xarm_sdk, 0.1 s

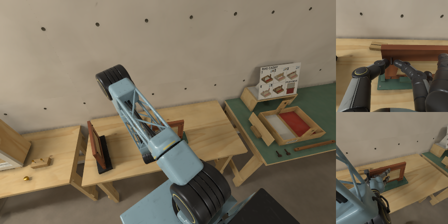R 619 -118 217, 79 -40 -47, -45 -89 0, 9, tips 0 -17 176, 30 119 162, 0 14 178, -30 106 172. Camera 4 157 1178, 54 -39 -74, -59 -81 0
arm.set_servo_cartesian([618.7, -117.6, 217.3, -179.6, -62.1, -27.3])
arm.set_gripper_position(48)
arm.move_thumb(0.0, -17.5, 175.8)
arm.move_index(30.3, 119.2, 161.6)
arm.move_middle(0.0, 14.3, 178.3)
arm.move_ring(-30.3, 105.6, 171.9)

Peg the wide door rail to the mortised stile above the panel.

arm.set_servo_cartesian([618.8, -117.6, 217.3, -179.6, -62.1, -27.3])
arm.set_gripper_position(78)
arm.move_thumb(0.0, -20.4, 175.8)
arm.move_index(30.3, 118.7, 162.2)
arm.move_middle(0.0, 17.4, 178.3)
arm.move_ring(-30.3, 106.9, 171.7)
